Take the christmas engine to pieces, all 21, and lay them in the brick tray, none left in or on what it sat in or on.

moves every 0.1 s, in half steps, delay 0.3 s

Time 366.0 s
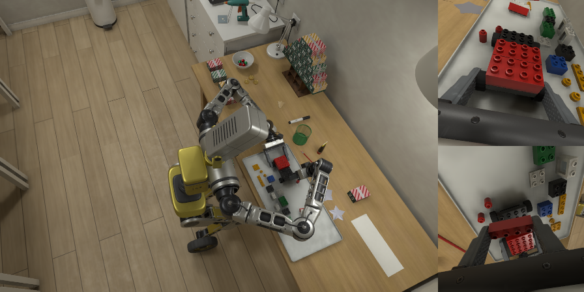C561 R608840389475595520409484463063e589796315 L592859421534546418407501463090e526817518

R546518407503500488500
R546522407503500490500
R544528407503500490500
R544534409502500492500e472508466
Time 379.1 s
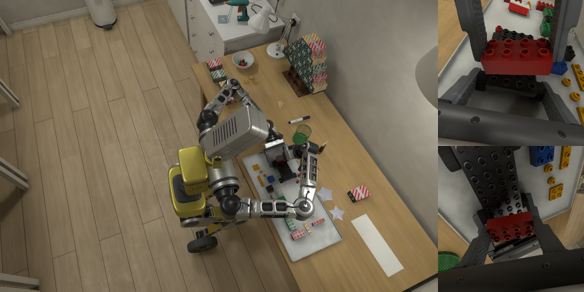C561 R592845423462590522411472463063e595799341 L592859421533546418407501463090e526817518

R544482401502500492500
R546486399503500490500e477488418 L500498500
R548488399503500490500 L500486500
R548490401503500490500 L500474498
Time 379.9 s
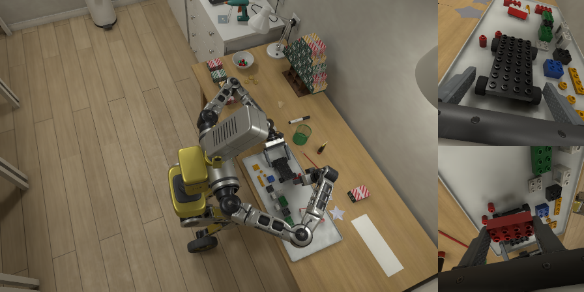C561 R610836386473592527409484463063e588796312 L592855420533546418407501463104e526816518

R550510399503500490500 L539476416502512502500
R548514399503500490500 L542486412502514502474
R544522401503500490500e472506466 L544498409502514500500
R544532407502500492500e478506475 L542506406502512498500
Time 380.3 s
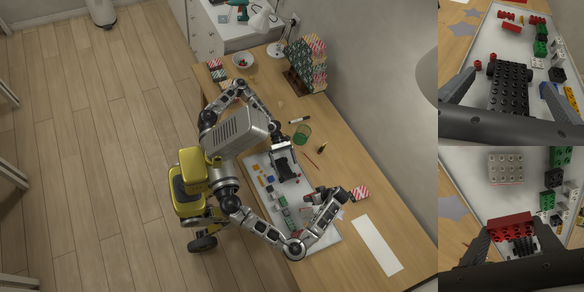C561 R620836363480594529408492462063e580797300 L598848409528546416405501469104e536812513

R539550418500500494500 L540514406502512500500
R532568432500500496500 L542518408502512500500
R521574457 L542520410500510500500
R509570479500500498500 L539522416500506500500
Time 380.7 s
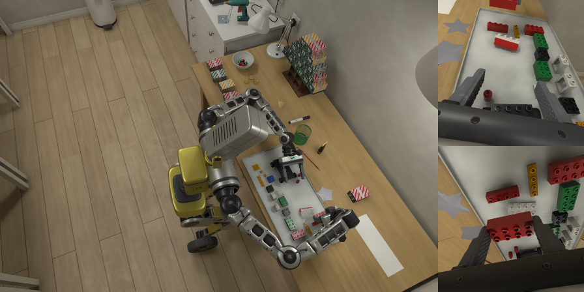C561 R630842343485594531407498462063e575799293 L607848389519548414402501479078e553813497

R502554492 L532522434
R500534498 L521518455500502498500
R500516502 L511510479
hold
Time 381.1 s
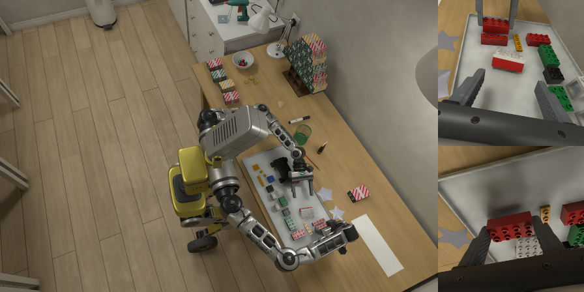C561 R633857334487594531408500462063e573804291 L615852370512548413401500486078e563819476

hold
hold
R498502500500500500514
R500502500500500500508
hold
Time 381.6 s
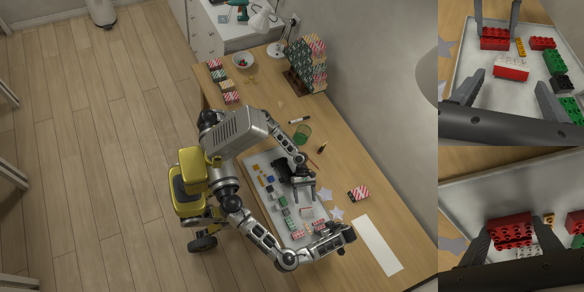C561 R634860334487594532408500462063e573806291 L617854366512548413401501487078e564821468

R500500502
R500482502502502502505
R500452506508506502500
R491432517516512503500 L503510486
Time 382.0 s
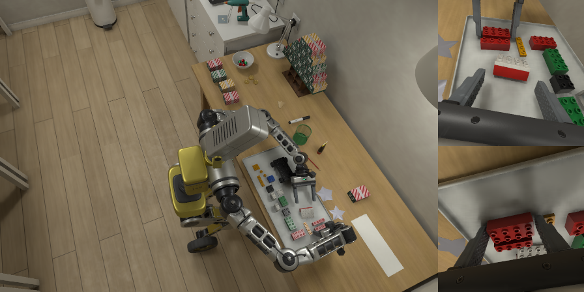C561 R634861334487594532408500462071e573806291 L617854366512548413401501487078e564821469

R472428534524518505500 L504524462
R455460551528522508500 L505528452e507506452
R446510561529524510500 L502522464e504504464
R450548559528520508500 L503512482
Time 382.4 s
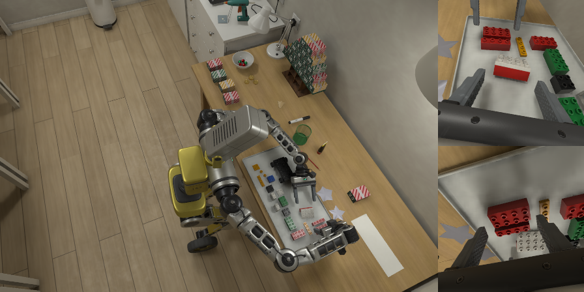C561 R633852336488592538406501467076e572804290 L618855365512548413401501487078e564821467

R461560546520514505500 L500506494
R474554528512508503500 L500500498500500500460
R487540515506504502500 L500500500500500500460
R496524506 L500500500500500500460
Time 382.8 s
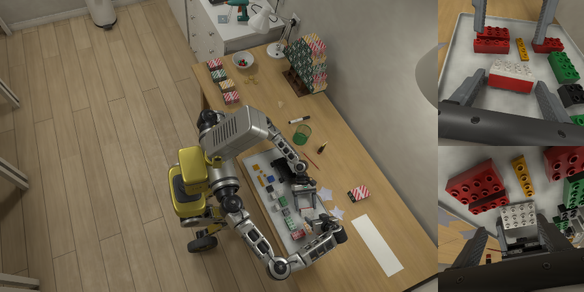C561 R622851348490581557402501482076e564806283 L618859357512548413401501487078e565823459

R498510502 L500500500500500500490
L500500500500500500490
L500500500500500500490
hold
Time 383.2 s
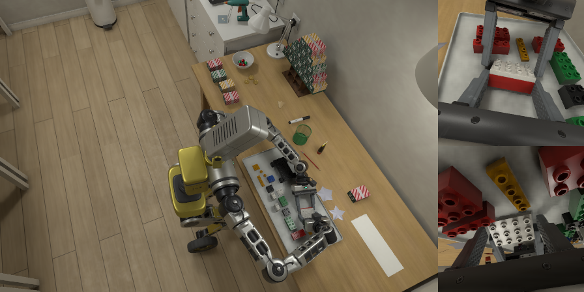C561 R619860352491578562401500486076e562808282 L618859357512548413401501487063e565823459

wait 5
R502498502
R502496502502500500460
R502496502502500500460
R502498500500500500460
R502498500500500500490
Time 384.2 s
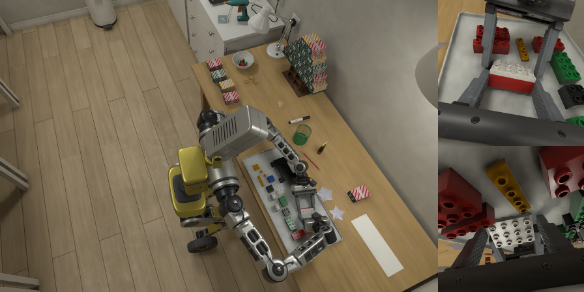C561 R619860352491578562401500486074e562808282 L618859357512548413401500487063e565823459

R500498500500502498490
R500496498503508486490 L498502500502500500500
R500492496506516472500
R502488494506522464500
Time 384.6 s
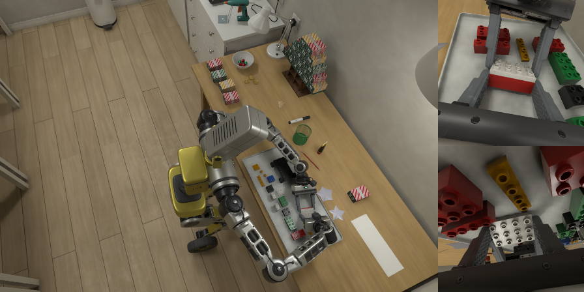C561 R619860352491578562401500486063e562808282 L618859357512548413401501487063e565823459

R501486492504520468500
R501478488503510482500
R501472486502504494500
R501482490
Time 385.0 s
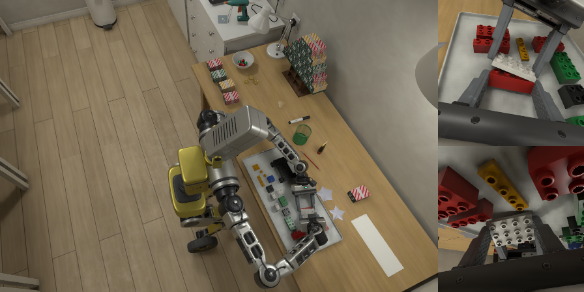C561 R619858351514575564402519498063e554806277 L618859357512548413401500487063e565823459

L502500500
hold
R500500500
R500498498498498500500 L500500500500500500515
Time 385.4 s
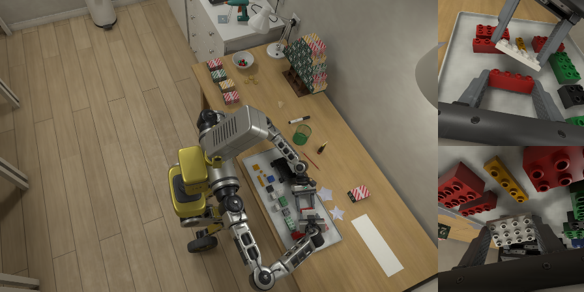C561 R619854349520574565403525502063e548805275 L618860357512549414401500487063e565823459

R501484484492494501500
R502472468484490505500
R501474456476488506500
R501484448470484506500
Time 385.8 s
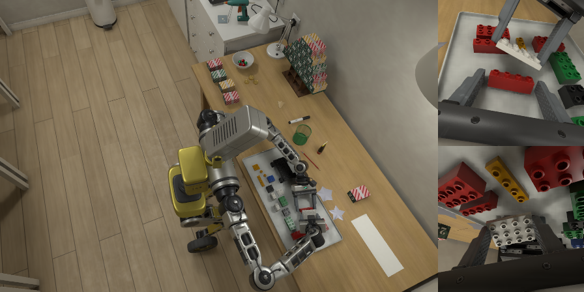C561 R619853349519575564403525500063e548805275 L618860357512549414401500487078e565823459

R504492444468482506500
R504498442467482508500 L500496502
R504502440467484508500e525492510 L499482514
R504508440468484506500 L498462526
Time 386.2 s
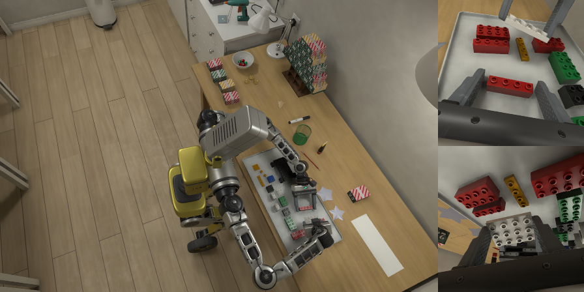C561 R620848339510586550403519486063e551804276 L618860357512549414401500487078e565823459

R504518444468482506500 L496438532
R501532448469484508500 L496418532
R500544462476488504500 L496404528
R500554474484492503500 L497400524
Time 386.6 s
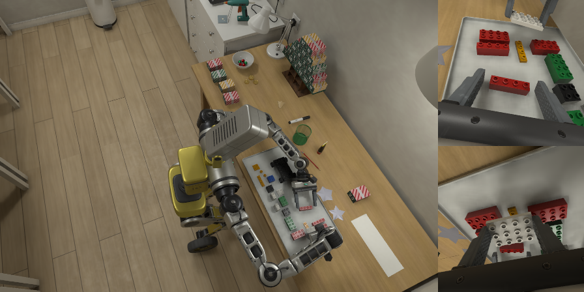C561 R620850326500596529405509470063e555803278 L618854361512549414401500486078e566820463

R501546488 L497410522
R502532496 L497428520
R502516500 L497458512
hold
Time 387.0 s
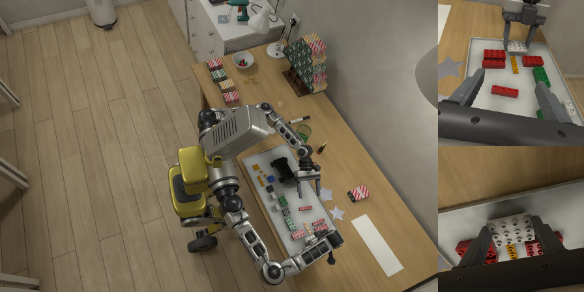C561 R621859318494599513408500462063e558804280 L617833367512549414401501486078e566809470

R500504500500500500500
hold
hold
hold
